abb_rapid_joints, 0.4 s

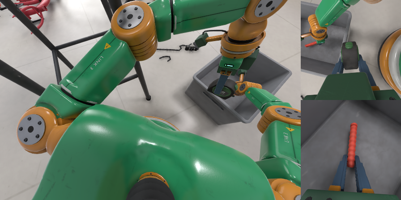R joints 69 34 -113 37 -74 27 3, 531 -307 19, 49 -1 -87, -1 -100 1, 17. L joints 105 -16 -83 52 110 -84 -34, 341 -153 283, -7 -33 -94, -97 24 -1, 32. Torso joints 45. Head 19 69. Camera 105 17 587, 34 12 -93, 33 -95 0
T_ROB_R: MoveAbsJ [69.4,33.8,-112.7,36.9,-74.5,26.5,3.3], vmax, fine, tool0;
T_ROB_R: g_MoveTo 17.0;
T_ROB_L: MoveAbsJ [104.7,-15.8,-83.1,52.1,110.0,-83.8,-33.7], vmax, fine, tool0;
T_ROB_L: g_MoveTo 31.8;
Set_torso [44.8];
Set_head [19.0,68.7];

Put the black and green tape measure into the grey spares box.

T_ROB_R: MoveAbsJ [69.5,34.0,-113.1,37.4,-74.9,26.1,4.0], vmax, fine, tool0;
T_ROB_R: g_MoveTo 46.4;
T_ROB_L: MoveAbsJ [104.8,-15.7,-83.0,52.2,110.1,-83.8,-33.7], vmax, fine, tool0;
T_ROB_L: g_MoveTo 21.7;
